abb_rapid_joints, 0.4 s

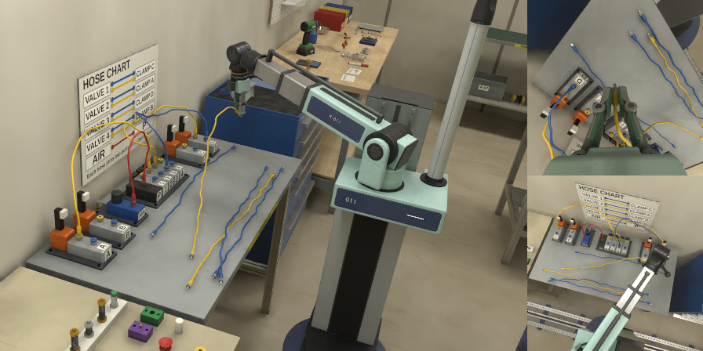R joints 110 101 94 95 -8 -104 -71, -191 -579 248, -11 8 -99, 65 76 -1, 11. Torso joints 706. Base. Camera 1712 33 1020, -86 -22 -46, -30 94 12
MoveAbsJ [110.0,101.3,93.6,95.2,-7.6,-103.6,-71.4], vmax, fine, tool0;
g_MoveTo 10.8;
Set_torso [705.8];
Set_base [0.0,0.0,0.0];

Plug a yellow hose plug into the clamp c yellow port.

MoveAbsJ [112.4,102.1,91.5,93.1,7.4,-96.0,-51.8], vmax, fine, tool0;
g_MoveTo 0.1;
Set_base [-0.2,0.0,0.0];
